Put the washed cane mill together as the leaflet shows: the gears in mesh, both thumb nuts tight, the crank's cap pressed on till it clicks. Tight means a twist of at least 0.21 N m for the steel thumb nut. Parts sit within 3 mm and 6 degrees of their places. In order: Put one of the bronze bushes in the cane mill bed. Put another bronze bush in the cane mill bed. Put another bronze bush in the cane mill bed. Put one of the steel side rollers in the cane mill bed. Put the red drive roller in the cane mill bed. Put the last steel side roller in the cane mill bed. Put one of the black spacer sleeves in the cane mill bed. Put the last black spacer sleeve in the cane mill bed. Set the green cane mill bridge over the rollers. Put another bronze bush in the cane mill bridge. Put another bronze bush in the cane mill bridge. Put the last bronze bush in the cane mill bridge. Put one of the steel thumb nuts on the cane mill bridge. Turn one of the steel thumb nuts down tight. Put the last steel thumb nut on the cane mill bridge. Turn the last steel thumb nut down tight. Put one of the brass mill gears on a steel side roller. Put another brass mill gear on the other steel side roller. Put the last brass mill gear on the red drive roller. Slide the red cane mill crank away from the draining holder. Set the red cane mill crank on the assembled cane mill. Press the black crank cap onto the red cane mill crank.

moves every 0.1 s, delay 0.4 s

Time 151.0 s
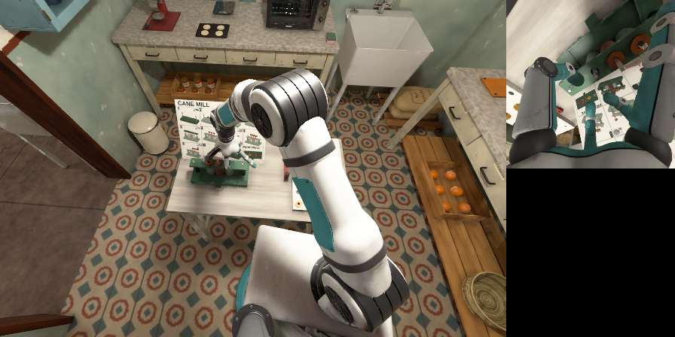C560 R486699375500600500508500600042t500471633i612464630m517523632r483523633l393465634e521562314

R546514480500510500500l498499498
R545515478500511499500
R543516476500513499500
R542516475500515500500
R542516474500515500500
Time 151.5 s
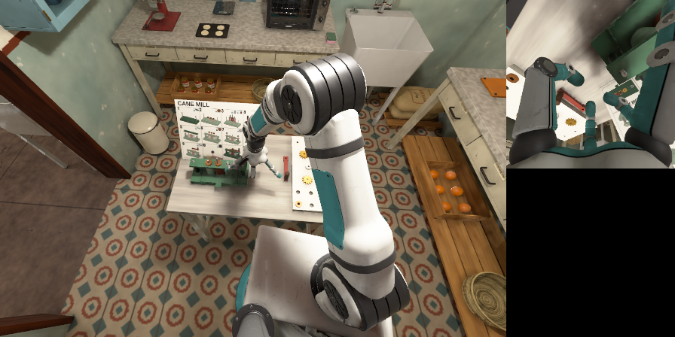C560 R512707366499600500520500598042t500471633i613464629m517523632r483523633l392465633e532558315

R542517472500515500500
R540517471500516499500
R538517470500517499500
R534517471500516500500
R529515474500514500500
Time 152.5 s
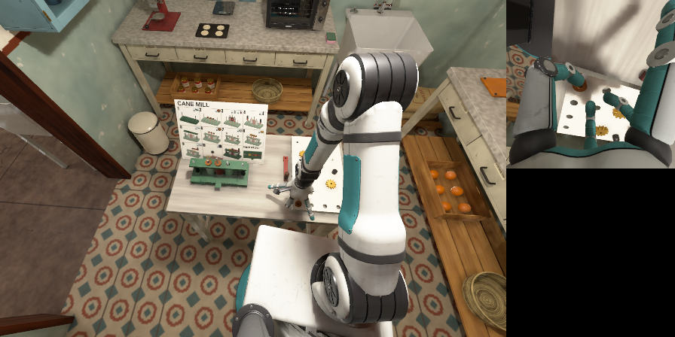C560 R552725339500600500567500574042t500471633i613464629m517523632r483523633l392465634e553562323

hold
hold
hold
R501500499
hold
hold
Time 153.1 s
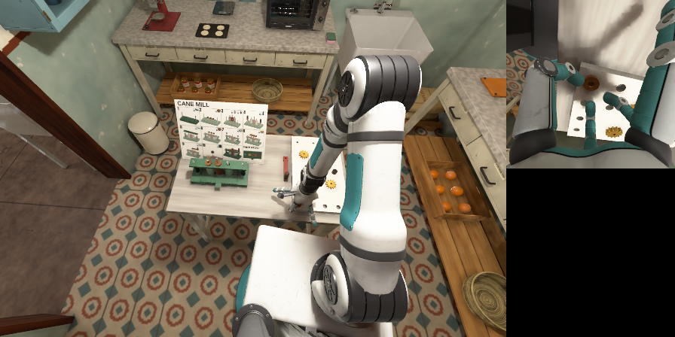C560 R554727336500600500570500571042t500471633i613464629m517523632r483523633l392465634e554563324

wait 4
R500507499
R500515500
R501515500
R501510499
R501504498
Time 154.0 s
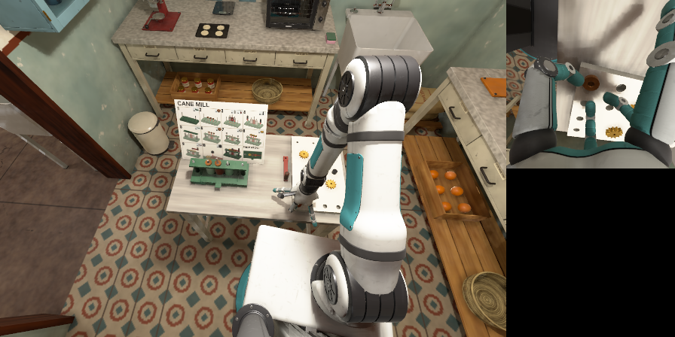C560 R554728337500600500570500571042t500471633i613464629m517523632r483523633l392465634e554565325

hold
hold
Rt500502500m499499500r501499500l495499495
Rt500505500m497496500r503496500
Rt500505500
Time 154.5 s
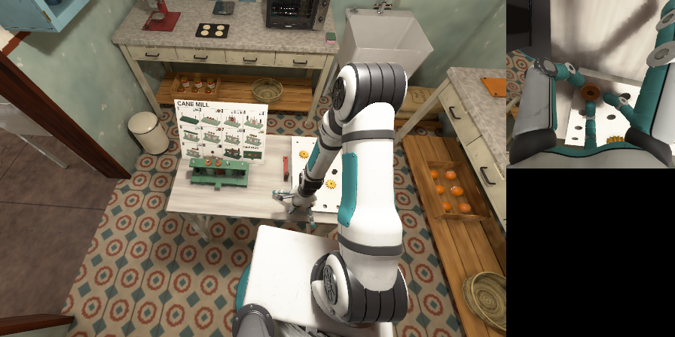C560 R554733337500600500570500571042t500471633i613464629m517523632r483523633l392465634e554569328

Rt500505500m497496500r503496500
Rt500504500m497496500r503496500l496498496
Rt500504500m497496500r503496500
Rt500504500m497496500r503496500
Rt500500499m500499500r500500499
Rt500502498i498500502m499498498r501498498l498499498
Rt500505496i495501504m497496496r503496496l501501501
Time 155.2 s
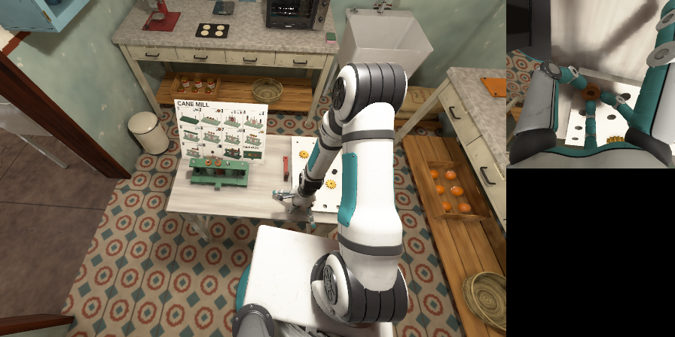C560 R554733337500600500570500571028t500478632i613464629m513518632r487518632l391465633e554569328

Rt500506495i494502505m497495496l504502504
Rt500506496i494502505l506502505
Ri494502505m497495497r503496498l506502504
Ri494502505l505501504
R501495499i494502504l505501503
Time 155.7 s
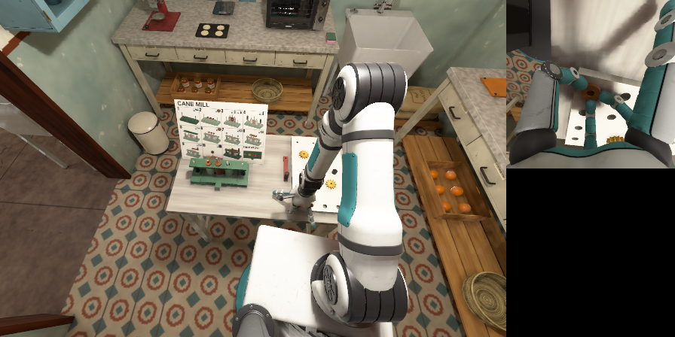C560 R554733337500600500570500571025t500479632i610464632m512517632r488516632l392465633e554569328

R501490499i494502504r503496497l506502504
R500485499i494502504l504501503
R500480499i493502504l504502503
R498474501i493502504l502501501
R494470503t500503498i494502503m498497498r502498498l499500499
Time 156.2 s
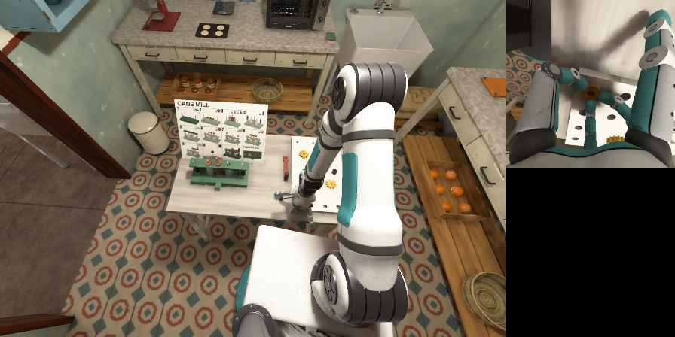C560 R554732337500600500570500571025t500480632i601467639m512517632r488516632l400467640e554567327

R483470508500501500500i495502503l499500499
R471472513t500504498m498496498r502497498l501500501
R464475518500501500500i498501501l503501502
R461478520t500506497m497495497r503496498l502500501
R459481521500501500500l498499499
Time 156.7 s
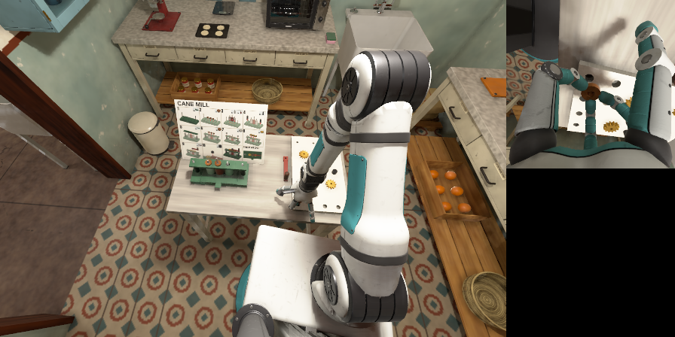C560 R551719338500600500570500571025t500479632i592470644m512517632r488516632l404469642e551555317

R459483521500502500500l499500499
R458485520r503496497
R458487521500501501500t500504498m498496498r502497498l500500499
R458488521500501501500l502500501
R457489521500502501500l503501502
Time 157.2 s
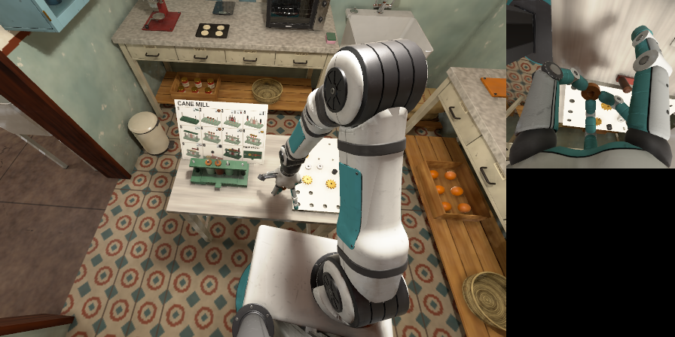C560 R528706350501600500572499569025t500480632i589471645m512517632r489516632l403469642e539550310

R457490521t500504497l505502502
R457491521500501501500l502501501
R457492522
R457494522501501500500l502501501
R460497519501502500500
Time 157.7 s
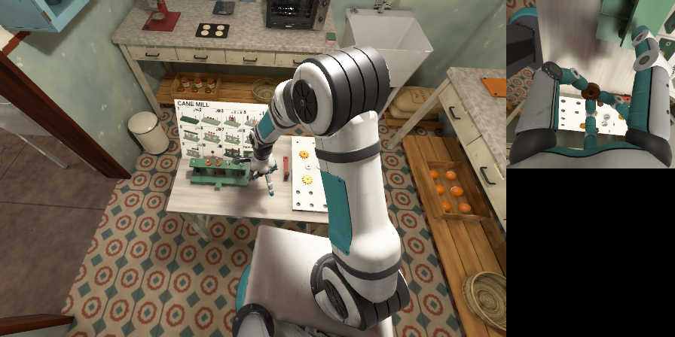C560 R506700361501600500574500567025t500479633i589471645m513517632r489516632l406469643e528554310

R466500516
R477504511
R487506506500500501500
R495503502
R500500500
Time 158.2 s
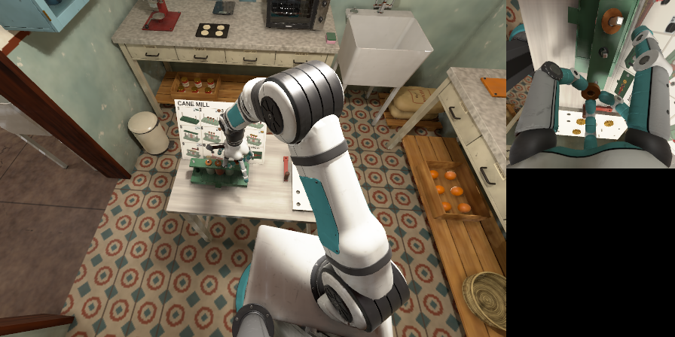C560 R481698374501600500576499565025t500479632i589471645m513517632r488516632l410471645e518563313

hold
hold
hold
hold
hold
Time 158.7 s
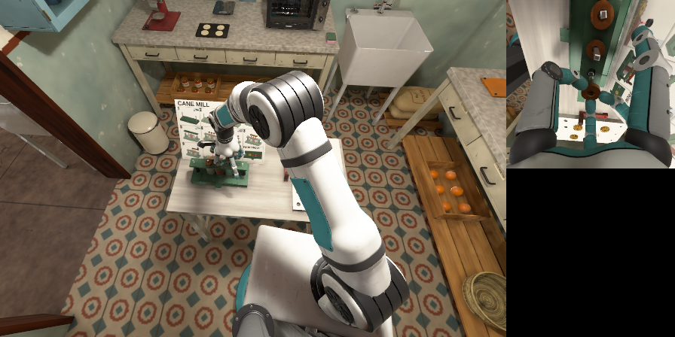C560 R477700376500600500576500565025t500479632i589471645m513517632r488516632l411471645e516566315

R497501498
R493504498
R494504498
R498503499
R501503499
R501503498
R501504498
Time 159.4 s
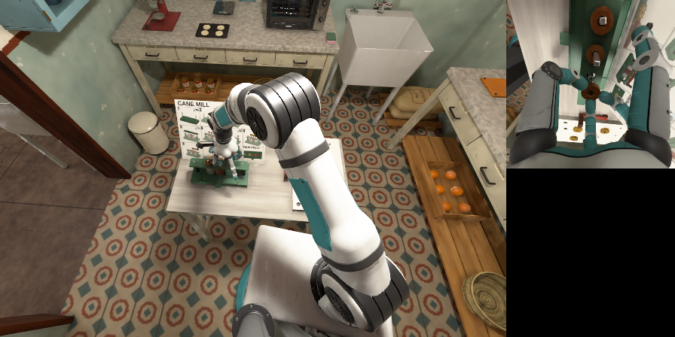C560 R475702376500600500576500565025t500479632i589471645m513517632r488516632l411471645e515567315

R501506499
R501510499
R501514499
R501513499
R500509499
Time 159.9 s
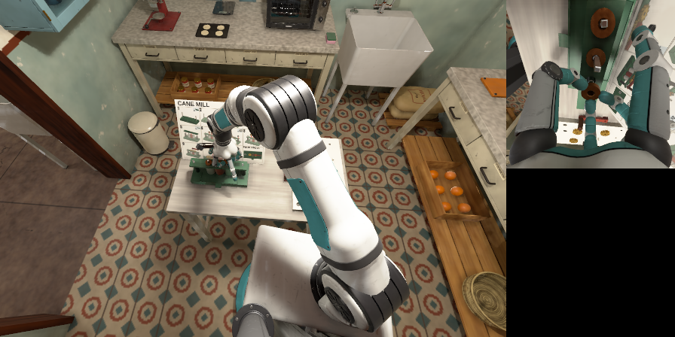C560 R475705376500600500576500565025t500479632i589471645m513517632r488516632l411471645e514569316

hold
hold
hold
hold
Rt500502499m499498499r501499499
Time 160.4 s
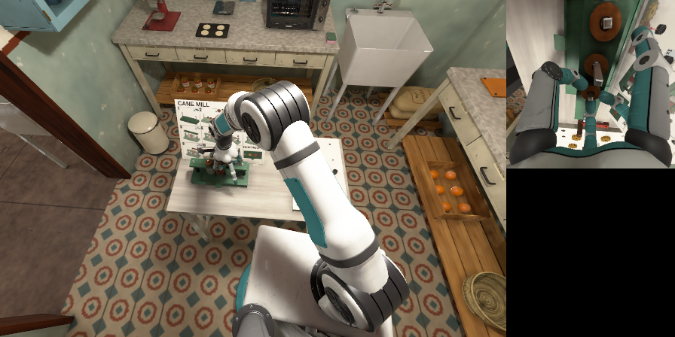C560 R475711376500600500576500565025t500479632i589471645m513517632r488516632l411471645e513573318

R501498499t500501500m500499500r500499500
Rt500499500m500501500r500501500
Rm501501500r499501500
Rt500499499
Rt500499499m501501499r499501499
Rt500495500i502499499m503504500r497504500l498499499
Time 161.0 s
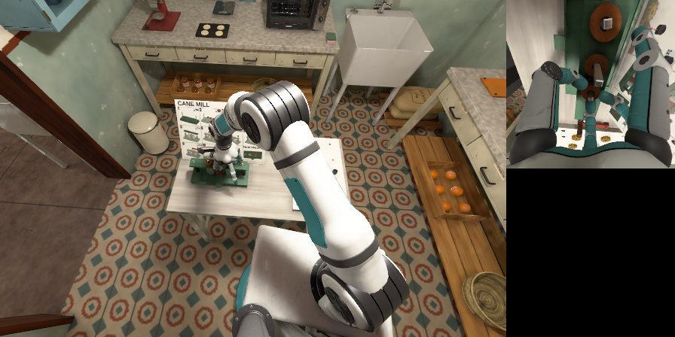C560 R475711376500600500576500565027t500478633i589471645m513517633r488516633l411471645e513573318

R501497499t500494500i512496493m503505500r496506500l488496493
R501490499i513496492l485495491
R501482498i515495490l485495490
R501472498i512496492l488496491
R501465499i509497493l491497493
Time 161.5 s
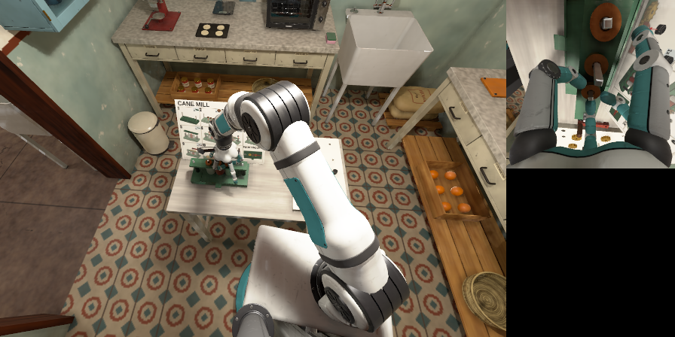C560 R475710376500600500576500565038t500473632i595469642m516522632r485521632l405469642e513573318

R501469499i507498494l494498495
R500478499l497499497
R500488499
Rl498499498
hold
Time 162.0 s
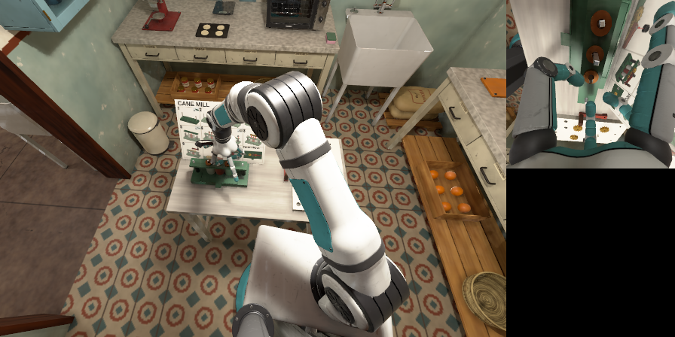C560 R475695376500600500576500565041t500471632i611464631m517523633r483523632l388464630e516564313

hold
Rt500498503i499500501m502502502r498502503l499500499
Rt500485511i493502506m509512511r491512511l507502505
Rt500468515i483505512m522530516r478530516l517505512
Rt500453512i477507515m531542512r469543512l522507514
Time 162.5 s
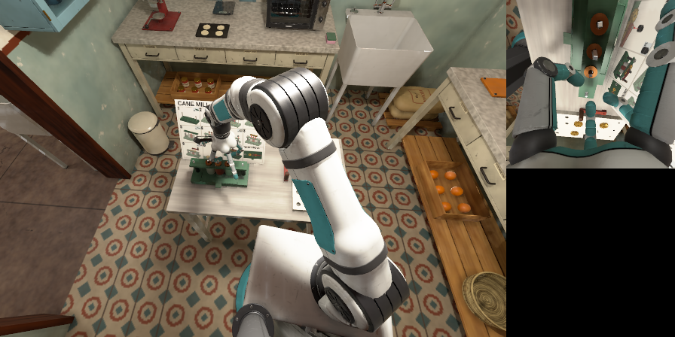C560 R475693376500600500576500565041t500471632i612464629m517523633r483523632l388464630e517563312

Rt500455504i480507512m527538503r473538503l517506509
hold
Rt500486497i494502503r493509497l503501500
hold
hold
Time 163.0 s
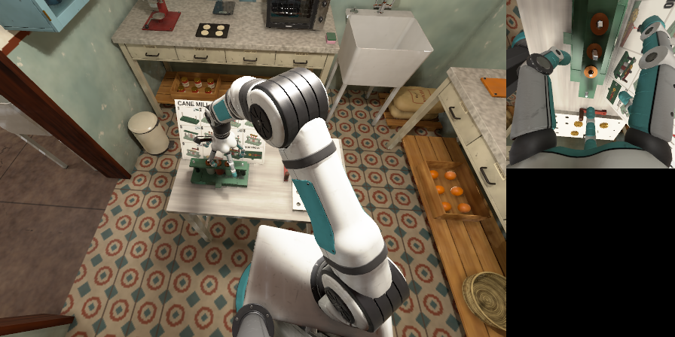C560 R475694376500600500576500565139t500424649i592470644m546563649r454564649l411471647e517563312

R508498499500497500500t500508500i496501500m498497500r502497500l503501500
R516498500500493500500t500512500i493502500m496494500r504494500l507502500
R526499501500488500500t500512500i491503500m495492500r506492500l509503500
R534501502500484500500t500508500i490503500m494492500r506492500l510503500
R540503502501480500500t500506500i490503500m494492500r506492500l510503500
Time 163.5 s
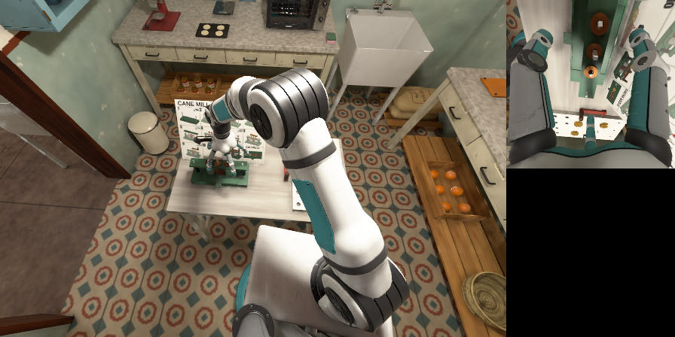C560 R477693376500600500573500568157t500415647i584473647m551571647r449571647l416473647e517562312

R544505502500478500500i490503500m494491500r506491500l510503500
R546506503500478500500t500504500i490503500m494491500r507491500l510503500
R546507503500478500500t500505500i490504500m494491500r507491500l510503500
R545507502500478500500t500506500i490504500m493491500r507491500l510503500
R545507502500477500500t500507500i490504500m493491500r507491500l510503500
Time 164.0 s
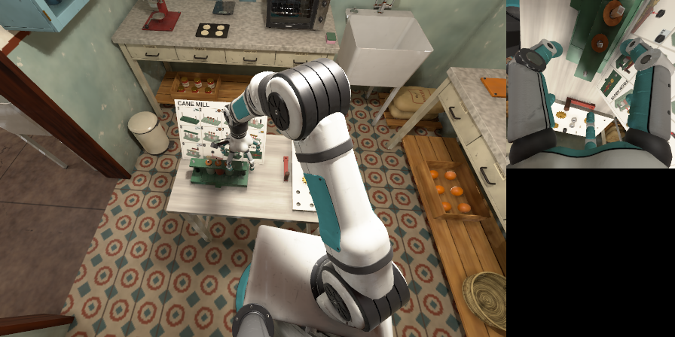C560 R495695378500600500549500587130t500427647i570477647m543559647r457559647l430477647e526559314

R545508502500477499500t500508500i489503500m493491500r507491500l510504500
R545509503501478499500t500508500i489503500m493491500r507491500l510504500
R545509503501478500500t500508500i489503500m493491500r507490500l511504500
R545510502500478500500t500508500i489504500m493490500r507490500l511503500
R544511502500478499500t500509500i489504500m493490500r507490500l511503500
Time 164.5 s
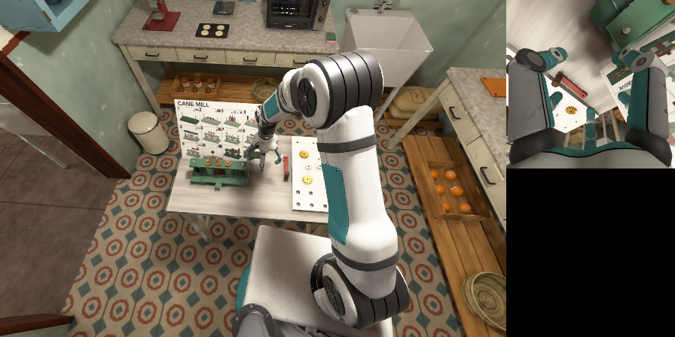C560 R522700380500600500503500600099t500438647i553483647m532544647r468544647l446483647e537558317

R544511503500478499500t500510500i493502500m497495500r503495500
R544512503500478500500t500511500i494502500m497495500r503496500l506502500
R543514502500479500500t500511500i496501500l505502500
R542516502501479499500t500503500i495502499m497496499r503496499l505502499
R540518502501480499500t500511497i483506494m489486494r510486494l518506494
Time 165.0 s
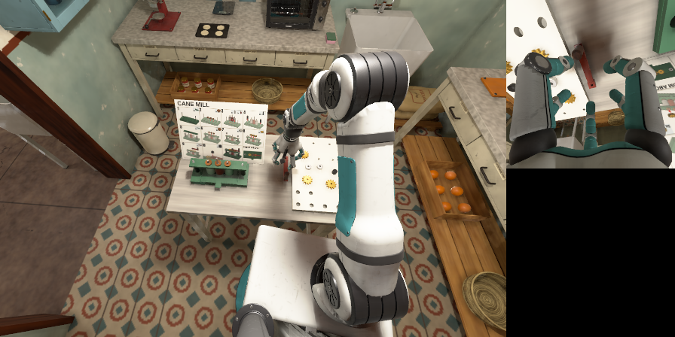C560 R544706382500600500465500594071t500450647i539487647m524533647r477532647l460487647e549561322

R534519502500483500500t500503500i499500500m499500500r500499500l501500500
R527519501500487500500t500504499i497501499m498498499r501498499l503501499
R517516500500492499500t500499501i508497502m505507502r495507502l492497502
R508512499501496499500i505498501
R502506499501499500500
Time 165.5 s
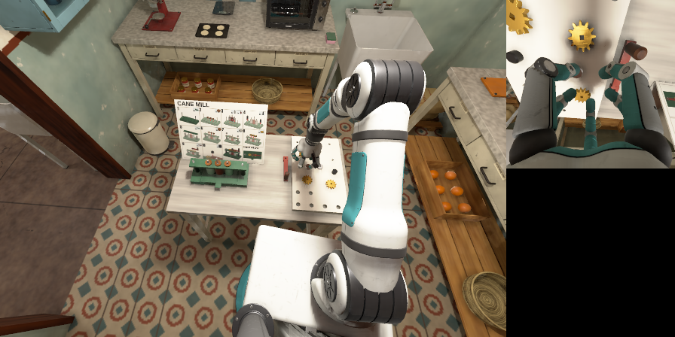C560 R566716384500600500433500574046t500464645i527491644m517523644r483523644l473491644e561569327

Rr499502501
R501499499
hold
hold
hold
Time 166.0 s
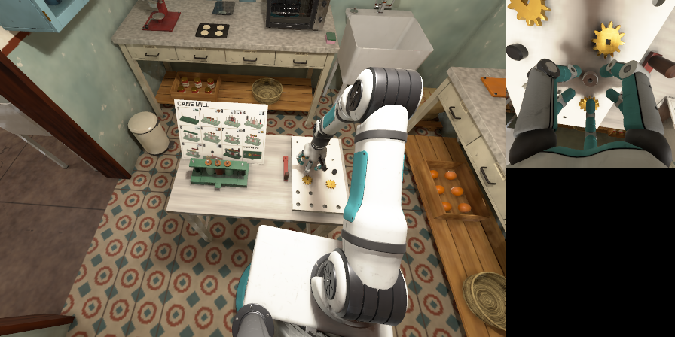C560 R571722384500600500427500568058t500463646i535489646m521530646r478530647l465488646e564573330

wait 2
R501505499t500503500i498501500m499498500r502497500l503501500
R501510499t500504500i496501500m498497500r503496500l504502500
R501512499t500504500r503496500
R501511499t500504500i496501500m498497500r503496500l504502500
R501508499t500504500i496502500m498497500r503496500l504501500
R500505499t500504500i496502500m498497500r503496500l504501500
R500502499t500504500i496502500m498497500r503496500l504501500
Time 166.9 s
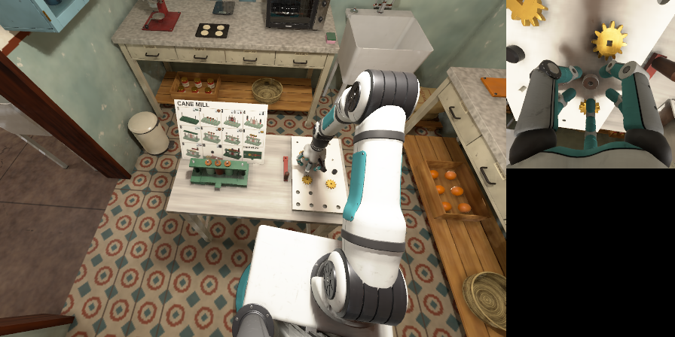C560 R571726384500600500427500568051t500466646i532489646m520528646r481527647l468490646e564576331

Rt500504500i496501500m498497500r503496500l504501500
Rt500504500i496501500m498497500r503496500l504501500
Rt500504500i496501500m498497500r503496499l504501500
Rt500504500i496501500m498497500r503495499l504501500
Rt500504500i496501500m498497500r503496500l504502500
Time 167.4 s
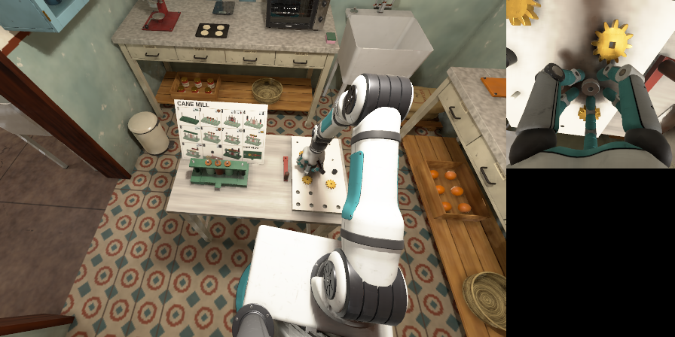C560 R571729384500600500427500568040t500473646i527492646m517524646r485521647l474491646e564578332

Rt500504500i496501500m498497500r502497500l504502500
Rt500502500i496501500m498497500r500501500l505502500
Rt500499500i500500499m498497501l502501500
Ri501500500m498497501l500500499
R501498499m497496500
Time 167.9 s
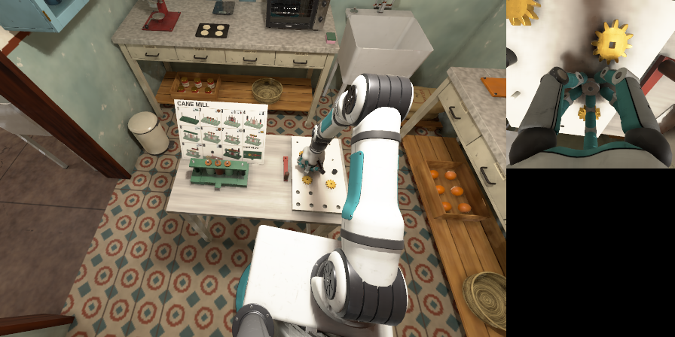C560 R571729384500600500427500568029t500478647i522493647m514520646r488517647l479493647e564578332

R500491499t500503499i497501499m498497498r501497499l505501498
R499481499500499500500t500507497i491503496m495493495r505493496l510503496
R492471501500497500500t500509496i488504494m494491494r506491495l513504494
R483464504500494500500
R472464506500491500500i490503495
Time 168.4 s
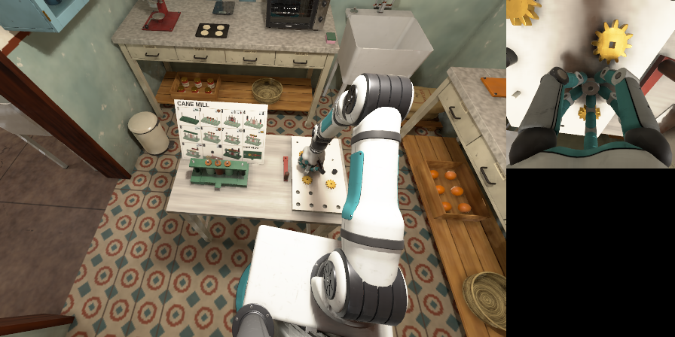C560 R571727384500600500427500568027t500477647i522493647m512517647r488517646l479493647e564577332

R463467508500489500500
R457472508500487500500
R455476508500486500500m494491494r506492495l513504494
R454479506500485501500t500508496i488504494m493490493r507491494l514504493
R452481505500484501500t500509496i487504494m492489493r507489494l516505492
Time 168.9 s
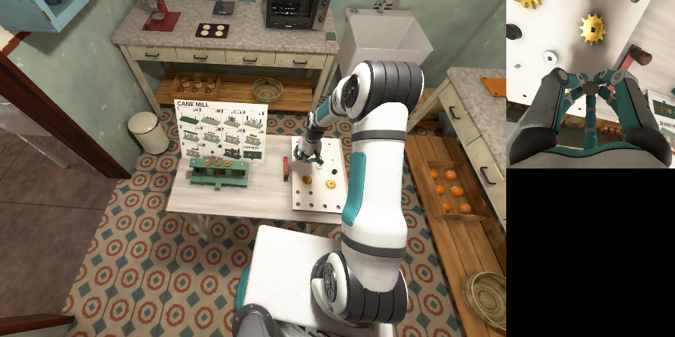C560 R556708388500600500417500556025t500479646i520494646m512516646r489516646l481494646e556566325

R451484503500485500500i488504494m493490494r506491495l514504493
R451486502500485500500t500507497i490503496m495492496r505493496l512503494
R450488501500484501500
R450489501500484501500
R450490499500484500500i490504495m494492495
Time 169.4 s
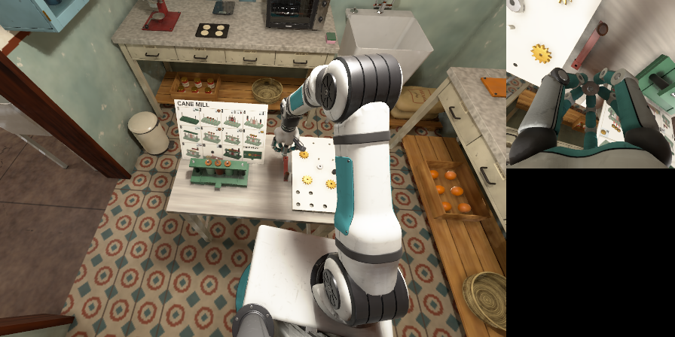C560 R529698391501600500404501530024t500479646i520494646m512516646r489516646l481494646e543562322

R449491497500485500500
R449493496500485501500
R449494496500484501500
R449495495500484501500
R450496493500484501500
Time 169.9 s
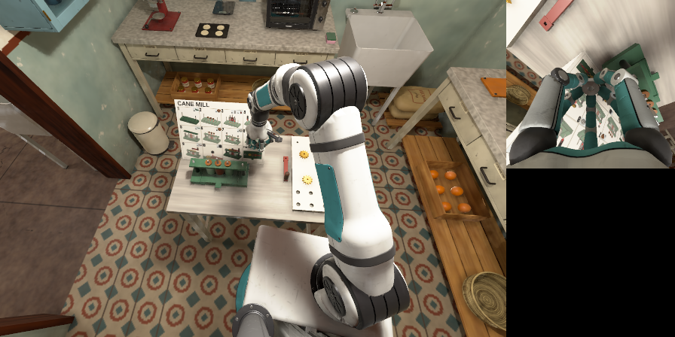C560 R503694391501600500400501502024t500479646i521494646m512516646r489516646l481494646e530563319

R450497492500484500500
R449498491500485500500
R449499489500485501500
R450501488500485501500
R451503487500485501500
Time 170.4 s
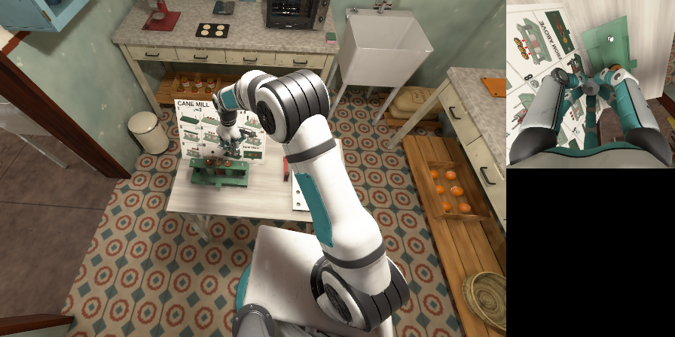C560 R474692389501600500404501472024t500479646i521494646m512516646r489516646l481494646e517569317

R452505486500485501500
R456509486500487500500
R463512487501489500500
R476512491501492501500m495493496r504493496l513504494
R489511495500496501500
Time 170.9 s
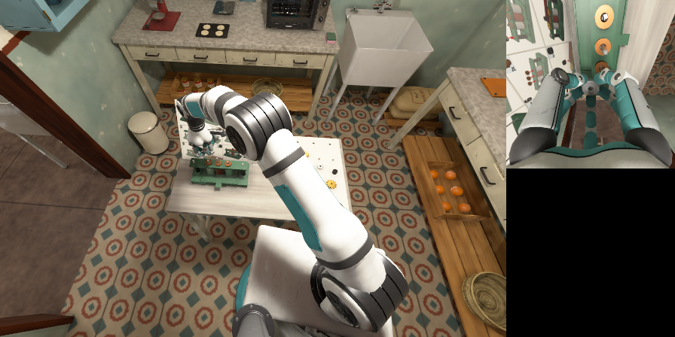C560 R443694382500600500418500443024t500479646i521494646m512516646r489516646l481494646e503580315

R497506497
hold
hold
hold
hold
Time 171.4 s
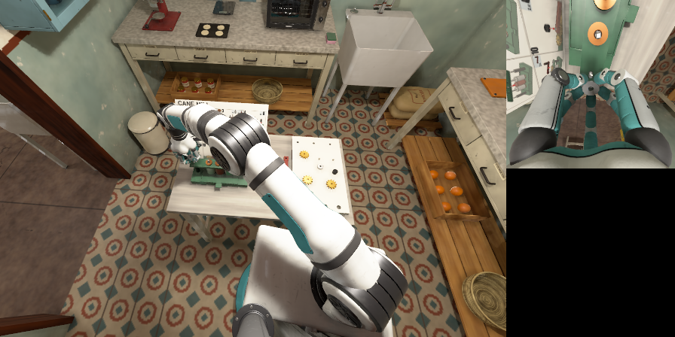C560 R434700379500600500424500435025t500479646i521494646m512517646r489516646l481495647e497589314

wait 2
R504502499
R506505500500500499500
R505504500
R502502499r505493496l513503492
R501502498
R501503498
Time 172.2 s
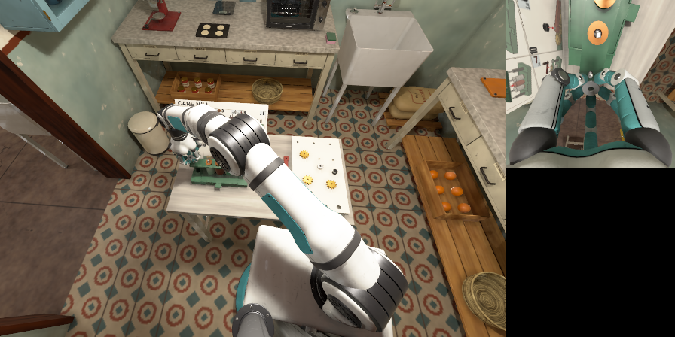C560 R435701379501600500424501435025t500479646i521494646m512517646r489516646l481495647e497590314

R501503499
R501504499
R501505499i489504494r505492496l514504493
R500506499t501508496i487505493m494491495r506491495l515504492
R500503499t501506497i489504494m495493496r504493496l513503494
